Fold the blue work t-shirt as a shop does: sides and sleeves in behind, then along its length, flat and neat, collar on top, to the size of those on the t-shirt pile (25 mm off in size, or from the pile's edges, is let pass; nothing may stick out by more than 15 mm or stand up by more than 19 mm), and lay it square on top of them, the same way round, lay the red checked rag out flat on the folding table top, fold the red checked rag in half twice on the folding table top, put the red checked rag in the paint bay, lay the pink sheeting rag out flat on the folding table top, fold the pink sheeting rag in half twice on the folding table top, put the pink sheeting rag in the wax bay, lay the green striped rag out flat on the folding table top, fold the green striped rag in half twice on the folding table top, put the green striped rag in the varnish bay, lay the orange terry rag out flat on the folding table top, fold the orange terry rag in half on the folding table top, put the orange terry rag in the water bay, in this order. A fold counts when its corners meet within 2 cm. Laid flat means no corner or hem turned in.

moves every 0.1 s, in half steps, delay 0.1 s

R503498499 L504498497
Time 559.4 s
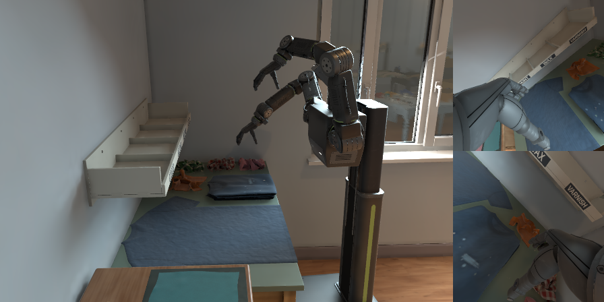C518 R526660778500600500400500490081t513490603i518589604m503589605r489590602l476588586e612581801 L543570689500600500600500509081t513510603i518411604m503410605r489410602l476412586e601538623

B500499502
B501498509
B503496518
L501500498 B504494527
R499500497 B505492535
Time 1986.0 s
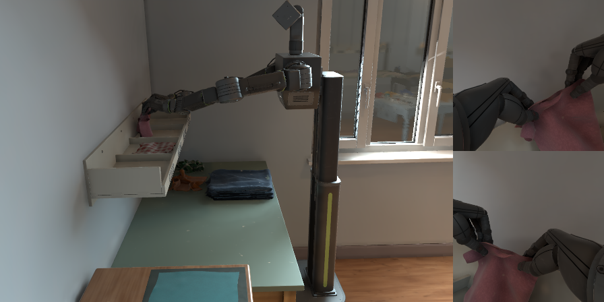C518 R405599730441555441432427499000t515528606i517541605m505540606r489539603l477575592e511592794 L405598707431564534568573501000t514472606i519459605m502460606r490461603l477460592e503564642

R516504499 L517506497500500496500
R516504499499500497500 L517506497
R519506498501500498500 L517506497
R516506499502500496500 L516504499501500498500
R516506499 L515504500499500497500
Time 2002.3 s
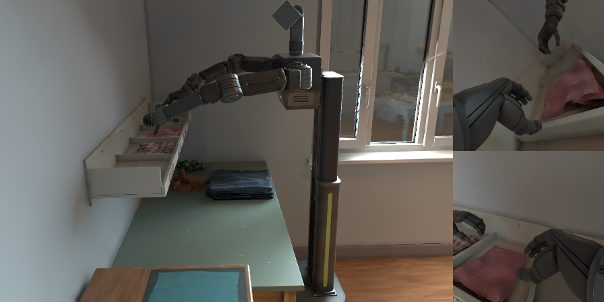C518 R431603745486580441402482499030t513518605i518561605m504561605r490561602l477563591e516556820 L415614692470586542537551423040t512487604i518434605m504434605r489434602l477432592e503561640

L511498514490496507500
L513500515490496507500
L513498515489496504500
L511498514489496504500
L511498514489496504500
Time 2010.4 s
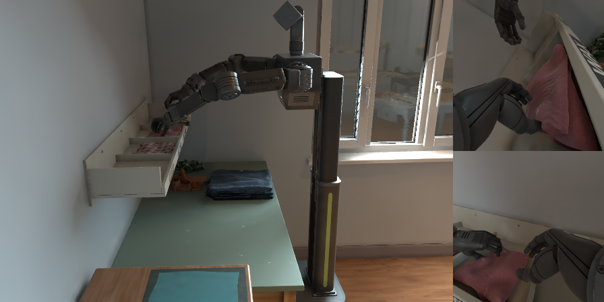C518 R432602745486580441402482499030t513518605i518561605m504561605r490561602l477563591e516556819 L417625710455588515540535415040t513487605i518434605m504434605r489434602l477432592e501561647

L486500498503500499500
L486500498
L486500498
L486500498t500502500
L488500497
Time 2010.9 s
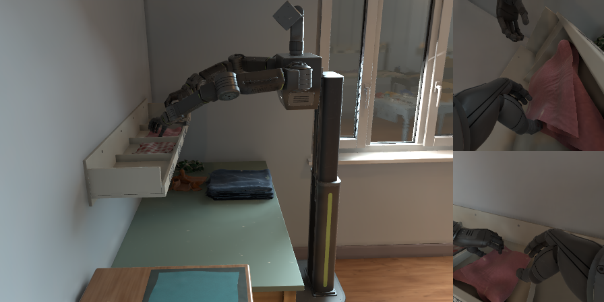C518 R431603745486580442402482499030t513518605i518561605m504561605r490561602l477563591e516556819 L414625710456588516540535416040t514487605i518434605m504434605r489434602l477432592e500562650

L488500497t499502500
hold
L495500497
L497500496t499501500
hold
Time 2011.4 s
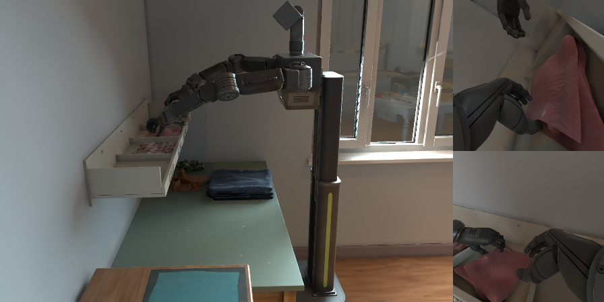C518 R431603745486580441402482499030t513518605i518561605m504561605r490561602l477563591e516556819 L412625710456588516540535416041t513488605i518434605m504434605r489434602l477432592e500563653

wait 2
L502496496
L503494495
L501492487
L504492482
L505490476t500499500
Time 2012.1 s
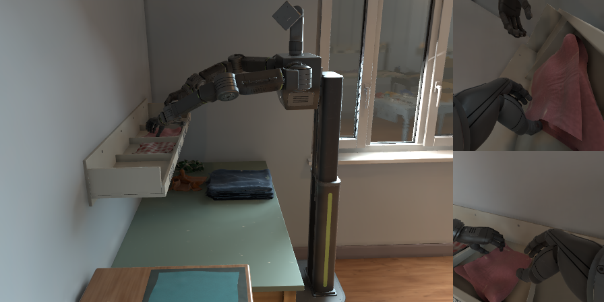C518 R431603745486580441402482499030t513518605i518561605m504561605r490561602l477563591e516556820 L412625708456588516540536416041t512488605i518434605m504434605r489434602l477432592e500562651

L506490474
L507484477
L505478480
L506472487
L505468489
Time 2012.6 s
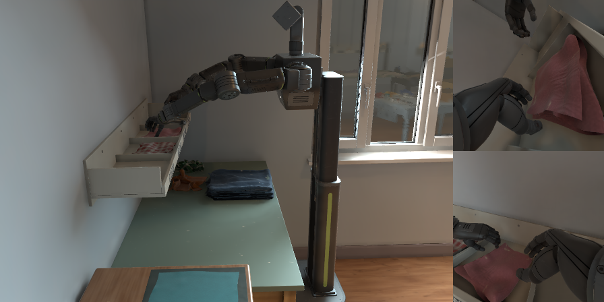C518 R431603745486580441402482499030t513518605i518561605m504561605r490561602l477563591e516556820 L412622704456588516540536416041t513487605i518434605m504434605r489434602l477432592e501559648

L504468486
L504470482501502498500
L505470480504504495500
L506474478506504492500
L503474475509504491500
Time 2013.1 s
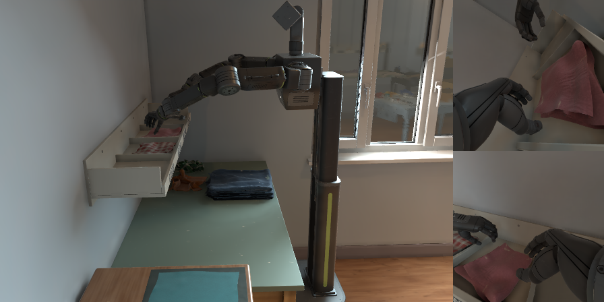C518 R431603745486580441402482499030t513518605i518561605m504561605r490561602l477563591e516556820 L413615701458589519540537416041t513487605i518434605m504434605r489434602l477432592e502555645

L502478472510506489500
L503480470513506486500
L504482469514508484500
L505484471514506484500e499522502
L506486474513506486500e497526505
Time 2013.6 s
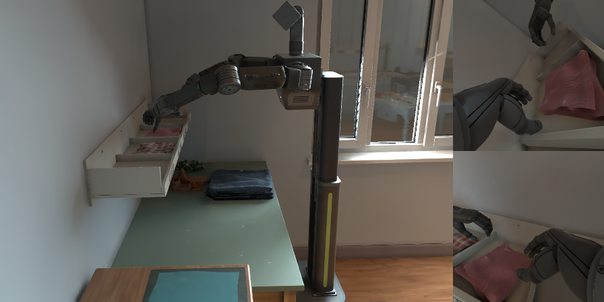C518 R431603745486580442402482499030t513518605i518561605m504561605r490561602l477563591e516556820 L413612696467590528539540417041t513487605i518434605m504434605r489434602l477432592e502555644

L506490478510504489500e497524507
L505492485508504493500e498522510
Le498520508
hold
hold
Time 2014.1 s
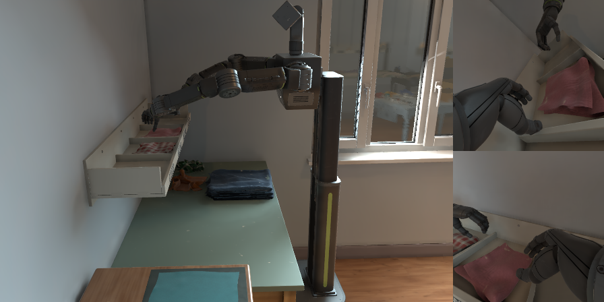C518 R431602745486580442402482499030t513518605i518561605m504561605r490561602l477563591e516556820 L413611693473590533540542418041t513487605i518434605m504434605r489434602l477432592e502558644

L505498498
hold
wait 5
L509498500501498498500t500506500i500494500m500494500r500494500l500494500
L512496499504494497500t500507500i500493500m500493500r500493500l500493500
L514496498505488494500t500506500
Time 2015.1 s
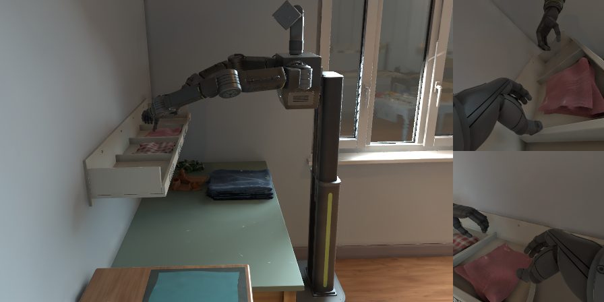C518 R431603745486580441402482499030t513518605i518561605m504561605r490561602l477563591e516556819 L413611693473590533541542419049t512491605i518430605m504430605r489430602l476427592e502557643

L514494498508482493500
L519494498510476489500
L521492499510472487500
L522494499510470487500
L520492500510470487500
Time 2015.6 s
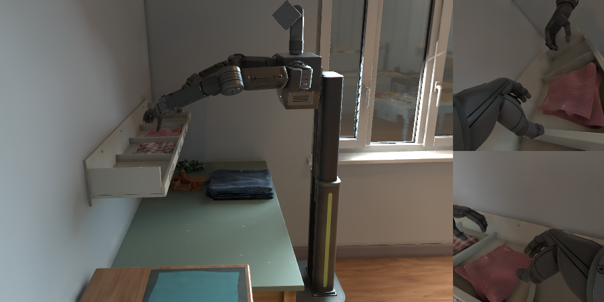C518 R431603745486580441402482499030t513518605i518561605m504561605r490561602l477563591e516556820 L417610693474590535559543432054t512494605i518428605m504427605r489427602l476425592e505553636

L521496499510470487500
L520496500511470485500
L521496499511468485500
L520494500510468487500
L520496500510468487500
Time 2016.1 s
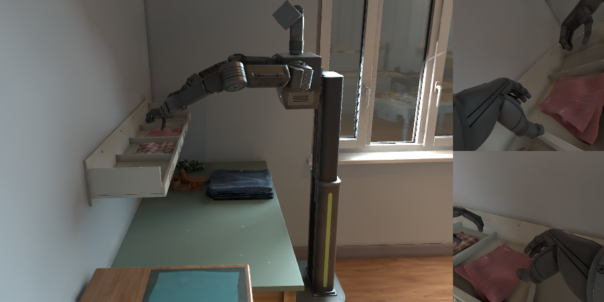C518 R431603745486580441402482499030t513518605i518561605m504561605r490561602l477563591e516556819 L420609693475590536575542448054t512494605i518428605m504427605r489427602l476425592e507549631

L517496501510468489500
L517496501510468489500
L517496501510468489500
L517498501510468489500
L514498502508468488500
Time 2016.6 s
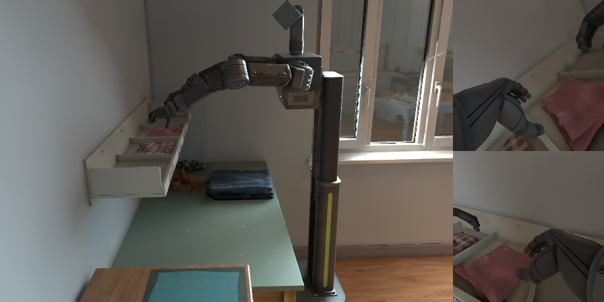C518 R431603745486580442402482499030t513518605i518561605m504561605r490561602l477563591e516556819 L423609693473589537588538470054t512494605i518428605m504427605r489427602l476425592e509547628

L514498502508466488500
L514498504508466488500
L514498504507466490500
L511498505504468491500
L505500509496470489500e486492531
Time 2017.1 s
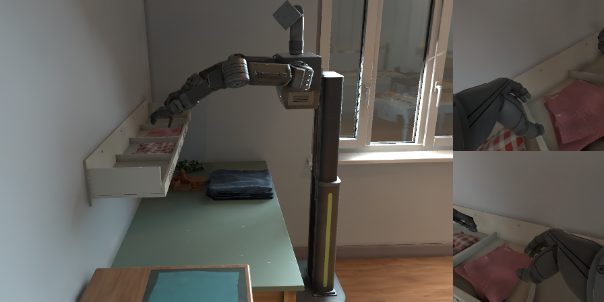C518 R431603745486580442402482499030t513518605i518561605m504561605r490561602l477563591e516556819 L425608693472590534595531497054t512494605i518428605m504427605r489427602l476425592e509546629

L498502514487476485500e481486546
L492504516479482484500e476488557
L489504519474486481500e474490565
L487504518471488482500e477496564
L487506518471490482500e475506568
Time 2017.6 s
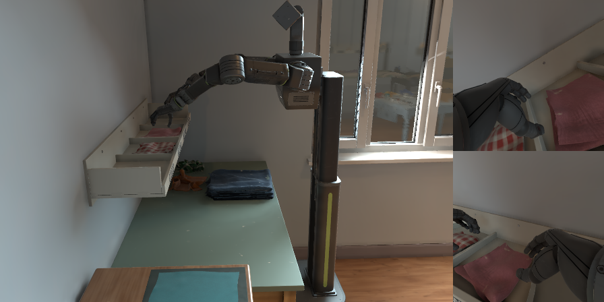C518 R431603745486580442402482499030t513518605i518561605m504561605r490561602l477563591e516556819 L423610696479596519598521505054t512494605i518428605m504427605r489427602l476425592e505543639

L488508516469492481500
L488510516469494481500
L490510517469494481500
L490512517471494482500
L489514519471494482500e484536581
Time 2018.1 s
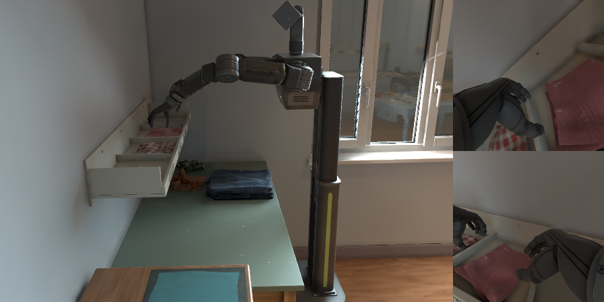C518 R431603745486580442402482499030t513518605i518561605m504561605r490561602l477563591e516556819 L420612699492600497599508507054t512494605i518428605m504427605r489427602l476425592e501544653

L489520519471494482500e485548588
L493530519475494484500
L496538518480496486500
L500542513486498491500
L503540508
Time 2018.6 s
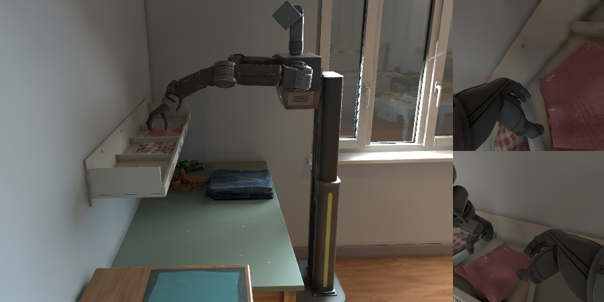C518 R431603745486580441402482499030t513518605i518561605m504561605r490561602l477563591e516556819 L418619703505598480600497510054t512494605i518428605m504427605r489427602l476425592e499553668

L504532502
L504522497
L504512497
hold
hold
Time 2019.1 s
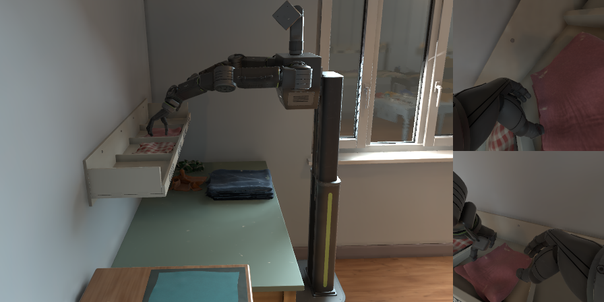C518 R431603745486580441402482499030t513518605i518561605m504561605r490561602l477563591e516556820 L418623703505598479600497510054t512494605i518428605m504427605r489427602l476425592e499557671

hold
hold
hold
L504498495
L503498495
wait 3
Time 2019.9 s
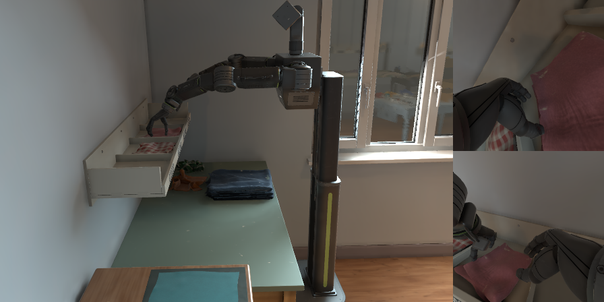C518 R431603745486580441402482499030t513518605i518561605m504561605r490561602l477563591e516556820 L418623703505598479600497510054t512494605i518428605m504427605r489427602l476425592e499557671

L505500498
L506502501
L505506503
L505510504
L503512504
L504512502
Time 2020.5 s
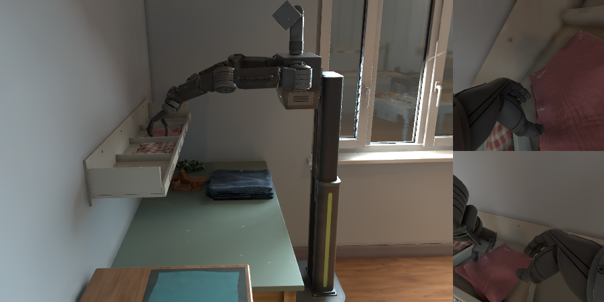C518 R431603745486580441402482499030t513518605i518561605m504561605r490561602l477563591e516556820 L418625704505598479600497509054t512494605i518428605m504427605r489427602l476425592e499559672

L503510499
L504508497e501520507
Le503516504
hold
hold
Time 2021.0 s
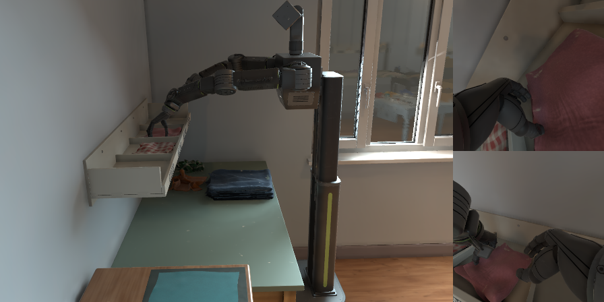C518 R431603745486580441402482499030t513518605i518561605m504561605r490561602l477563591e516556820 L418627704505598479600497509054t512494605i518428605m504427605r489427602l476425592e499561672

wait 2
L505500498
L505502498
L505504498
L504504497
L504504497
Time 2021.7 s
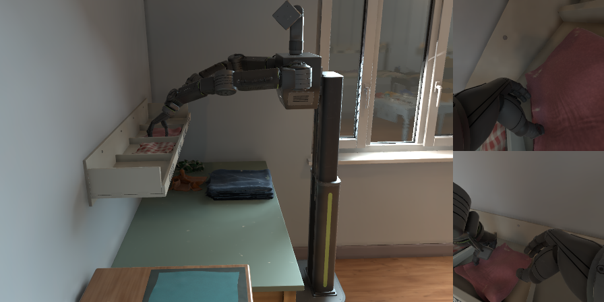C518 R431603745486580441402482499030t513518605i518561605m504561605r490561602l477563591e516556819 L418628704504598479600498510054t512494605i517428605m504427605r489427602l476425592e499561673

L504504497
hold
hold
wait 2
L506504496
Li501499501
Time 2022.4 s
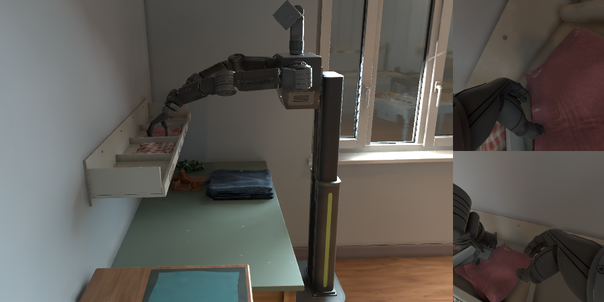C518 R431603745486580441402482499030t513518605i518561605m504561605r490561602l477563591e516556819 L418628704504598479600498509054t512494605i517428605m504427605r489427602l476425592e499562673

hold
Li501499501
Li501499500
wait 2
Lt500506500i501491500m500494501r500493500l500495498
Lt500511500i501485499m500489500r500490500l500491496
L504502497i501483498r500491500l500492497
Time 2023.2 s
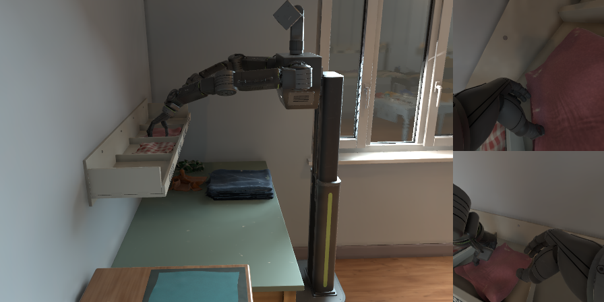C518 R432602745486580441402482499030t513518605i518561605m504561605r490561602l477563591e516556819 L418628704504598479600498510070t512502605i518418606m504420606r489420602l476419589e499562673

Li501487497r500494500l500496499
L504502497t500503500l500499500
Lm500499500l500499500
Li500500501
L506502496t501501500i500502501
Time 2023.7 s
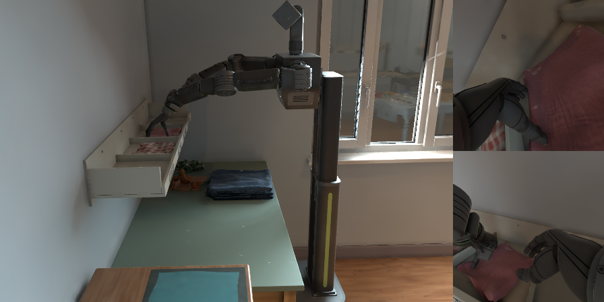C518 R431603745486580441402482499030t513518605i518561605m504561605r490561602l477563591e516556819 L418628704504598479600498510080t512505605i518409603m504416605r489416602l476417588e499562673

Li500503501
Lt501499500i500501500m500501500r500501500l501500500
Lt501490502i499505502m500503500r500503500l500501501
Lt501481502i499509502m500506500r500504500
Lt501479502i500511503m500506500l500502501
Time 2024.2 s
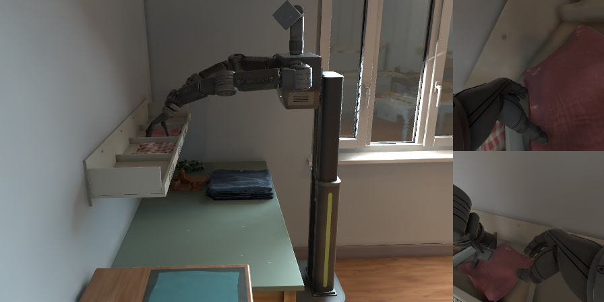C518 R431603745486580441402482499030t513518605i518561605m504561605r490561602l477563591e516556819 L418628704504598479600498509072t512500606i517413605m504419605r489418602l477418589e499562673

Lt501486500i500508502r500503500
Lt501496499i501504501r500503500l500503501
Lt501503499i501501500
Lt501505499i501502500m500501500r500503500l500503501
Lm500502500r500504500l500503501
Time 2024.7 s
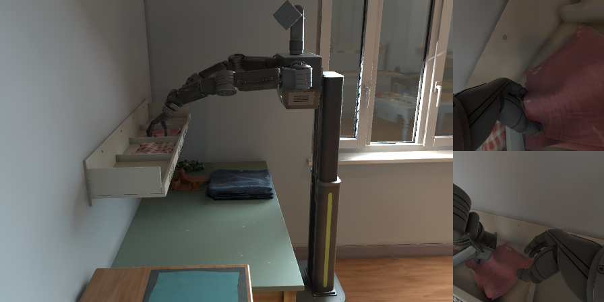C518 R432603745486580441402482499030t513518605i518561605m504561605r490561602l477563591e516556819 L418628704504598479600498510059t512492605i517418606m504423605r489423602l477422590e499562673

Lt501504499
Li501502500r500503500l500502501
Lm500501500r500502500l500502501
Li501503500m500501500r500502500
Lr500502500l500502500
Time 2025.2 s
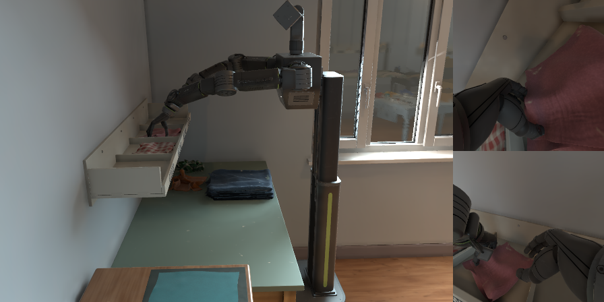C518 R431603745486580441402482499030t513518605i518561605m504561605r490561602l477563591e516556819 L418628704504598479600498510061t513495605i517418605m504425605r489427602l477425592e499562673

Lt500501500m500501500l500502500
L506500496
L506496496m500501500r500501500
L506488496
L504480495
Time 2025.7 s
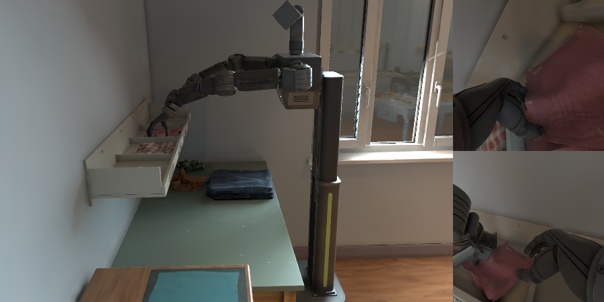C518 R431603745486580441402482499030t513518605i518561605m504561605r490561602l477563591e516556819 L418627704504598479600498510060t512496605i518420605m504426605r490429602l477427592e499561672

L505468494
L506460492t500503500i500502500m500496500r500493500l500496499
L507456490t500509500i500496500m500490500r500488500l500492497
L508458488502502501500t500509500i500495500r500488500l500492497
L506458483505508504500
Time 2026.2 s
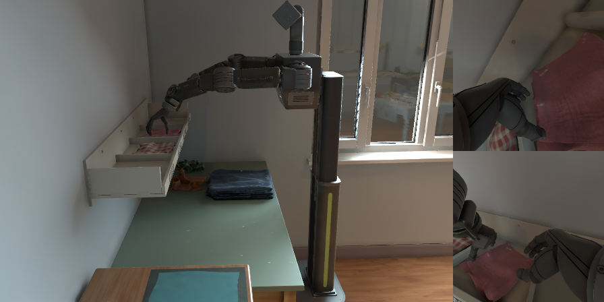C518 R431602745486580441402482499030t513518605i518561605m504561605r490561602l477563591e516556820 L418620703504598479600498509073t512503605i518417606m504418605r489418602l477421590e499557669

L507462479506514505500
L509464476510522507500
L512470475514528509500
L513474473515530509500e510478423
L512478475517532510500
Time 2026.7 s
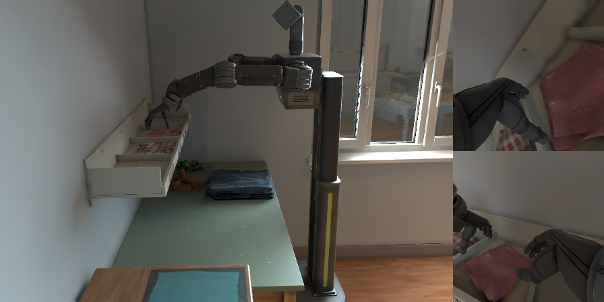C518 R431603745486580441402482499030t513518605i518561605m504561605r490561602l477563591e516556820 L419613698495599487600504492077t512505605i518416606m504416605r489416602l477419589e500551655

L511480476516532512500
L511486476516532512500
L511488476515532511500
L511490476515532509500
L509494480515530509500
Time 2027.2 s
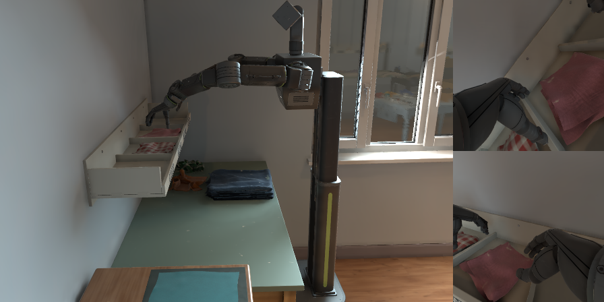C518 R431603745486580441402482499030t513518605i518561605m504561605r490561602l477563591e516556820 L420611695486599498595513472077t512505605i518416606m504416605r489416602l477419589e503549640

L510496483514526509500
L509498486510520507500
L507498490506516505500
hold
hold
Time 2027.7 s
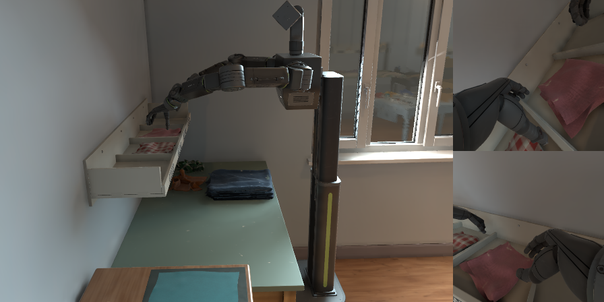C518 R431603745486580442402482499030t513518605i518561605m504561605r490561602l477563591e516556819 L421610693482598508589520460077t512505605i518416606m504416605r489416602l477419589e506551633

L504498500502502501500
hold
hold
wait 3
L504500502
hold
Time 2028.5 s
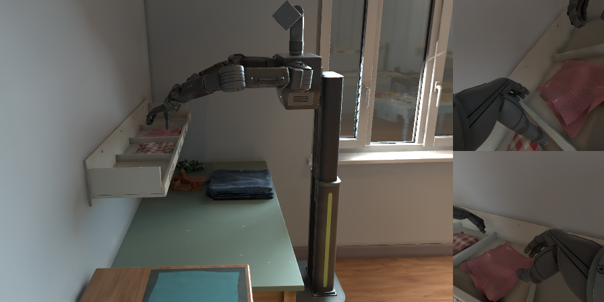C518 R431603745486580442402482499030t513518605i518561605m504561605r490561602l477563591e516556819 L421610693482598508589520459077t512505605i518416606m504416605r489416602l477419589e506552633

hold
hold
hold
B505500500
B511500500
B514500500
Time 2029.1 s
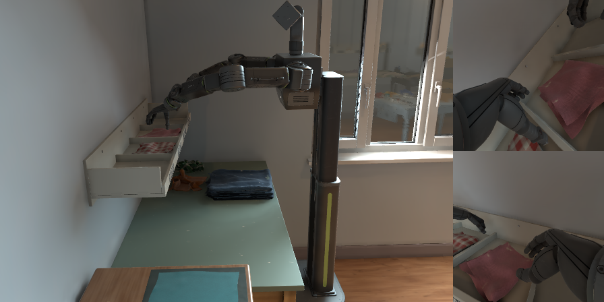C518 R429602745486580441402481499030t513518605i518561605m504561605r490561602l477563591e514556819 L419610693481598508589521459077t512505605i518416606m504416605r489416602l477419589e504552633

R496504498499500497500 B509500500
L500500500
hold
hold
hold
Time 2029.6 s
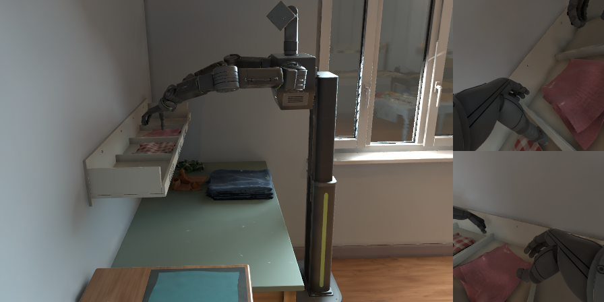C518 R428602745486580441402482499030t513518605i518561605m504561605r490561602l477563591e512556820 L417610693481598508589521459077t512505605i518416606m504416605r489416602l477419589e502551633

hold
hold
R496502498
hold
hold
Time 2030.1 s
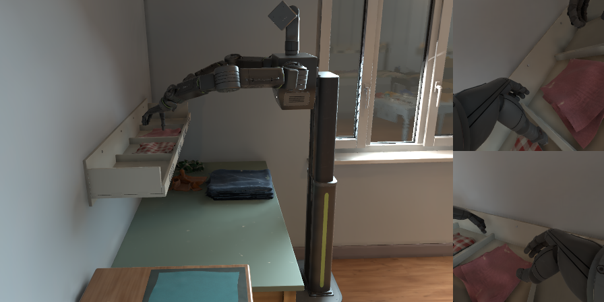C518 R426603744487580441401483499030t513518605i518561605m504561605r490561602l477563591e511556819 L416611693482598508589520459077t512505605i518416606m504416605r489416602l477419589e502552633

hold
hold
hold
hold
R503498499 L503498499
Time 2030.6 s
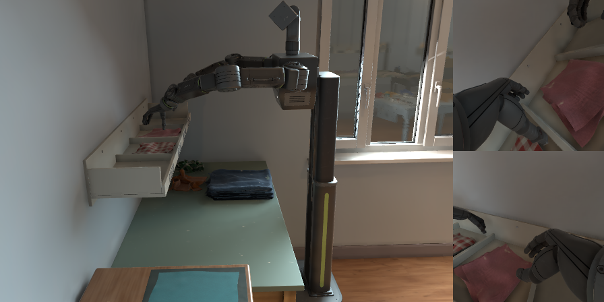C518 R427603745487580441402483499030t513518605i518561605m504561605r490561602l477563591e511556819 L416610693482598508589520459077t512505605i518416606m504416605r489416602l477419589e502552633

Re499504497 L504496500e499508502
Re499508497 Le499512502
R505496498e499514497 Le502518501
Re499516497 Le502522501
Re501520498 Le502526501
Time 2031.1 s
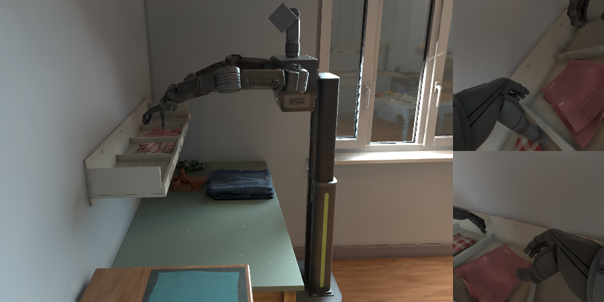C518 R427602744486580441402482499030t513518605i518561605m504561605r490561602l477563591e512558820 L416610693481598508589520459077t512505605i518416606m504416605r489416602l477419589e502554633

Re501522498 Le502526501
R503498499e501524498 Le502528501
Re501524498 Le502528501
Re499522497 L504498500e501526503
R503500499e500520496 Le501522503
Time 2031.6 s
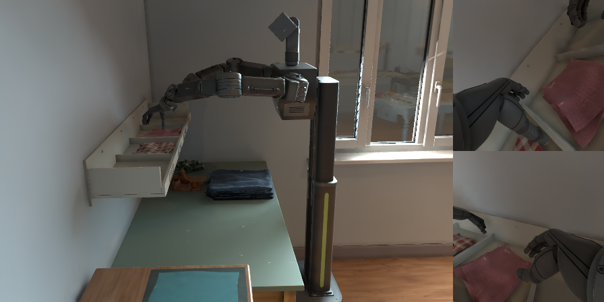C518 R427602744487580441402483499030t513518605i518561605m504561605r490561602l477563591e512562820 L416610693482598508589520459077t512505605i518416606m504416605r489416602l477419589e503559632

R503500499e498512495
Re499510497
hold
hold
hold
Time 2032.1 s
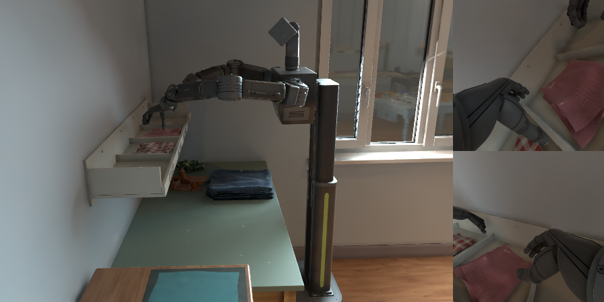C518 R427602745487580441402483499030t513518605i518561605m504561605r490561602l477563591e513564820 L416610693482598508589520459077t512505605i518416606m504416605r489416602l477419589e503560632

R504498497503498499500t500504500i500497500m500496500r500496500l500496500 L503500499501502503500t500497500i500503500m500504500r500503500l500512503
R504498497506496501500t500506500i500495500m500495500r500494500l500494500 L500500500501504503500t500491500i500508500m500509500r500509500l500513503
R505498498512492499500i500495500m500495500 L496500503504508506500t500489500i500511500m500512500r500512500l500511502
R506498496516488499500t500505500i500495500m500495500r500494500l500495500 L496500505505512509500t500489500i500510500m500512500r500512500
R506498496520482496500t500504500i500495500m500495500r500494500l500495500 L495500506506516511500t500490500i500510500m500507500r500510500
R508498493524478496500t500505500i500495500m500495500r500494500l500495500 L492500507507520514500t500496500i500503500m500505500r500505500
